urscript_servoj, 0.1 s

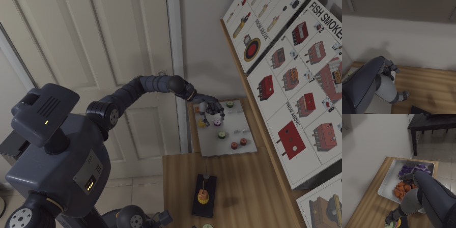R joints 95 48 -79 128 -125 96 -21, 540 -148 1177, 57 51 -64, 45 -85 -28, 96, tips 15 -12 123, 21 106 124, 4 106 125, -13 107 122, -28 104 102. L joints 3 71 20 128 60 -75 85, 495 370 1154, 42 -47 -77, -76 -66 -1, 34, tips 15 -13 124, 15 -81 125, 6 -43 74, -10 -40 66, -22 -39 60. Torso joints 740. Base. Camera 594 -372 1967, -25 65 -72, 96 28 -8
servoj([1.6628, 0.8420, -1.3798, 2.2257, -2.1862, 1.6672, -0.3593]) # right
rq_move(0) # right
set_thumb([0.015, -0.012, 0.123]) # right
set_index([0.021, 0.106, 0.124]) # right
set_middle([0.004, 0.106, 0.125]) # right
set_ring([-0.013, 0.107, 0.122]) # right
set_little([-0.028, 0.104, 0.102]) # right
servoj([0.0519, 1.2421, 0.3549, 2.2356, 1.0449, -1.3165, 1.4835]) # left
rq_move(164) # left
set_thumb([0.015, -0.013, 0.124]) # left
set_index([0.015, -0.081, 0.125]) # left
set_middle([0.006, -0.043, 0.074]) # left
set_ring([-0.010, -0.040, 0.066]) # left
set_little([-0.022, -0.039, 0.060]) # left
set_torso([0.740])
set_base([0.000, 0.000, 0.0000])

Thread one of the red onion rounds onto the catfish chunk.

servoj([1.6623, 0.8437, -1.3801, 2.2271, -2.1868, 1.6670, -0.3588]) # right
servoj([-0.0747, 1.1085, 0.5123, 2.1665, 1.0121, -1.3144, 1.3303]) # left
rq_move(163) # left
set_thumb([0.015, -0.012, 0.124]) # left
set_little([-0.021, -0.039, 0.060]) # left
set_base([0.000, 0.000, 0.0007])
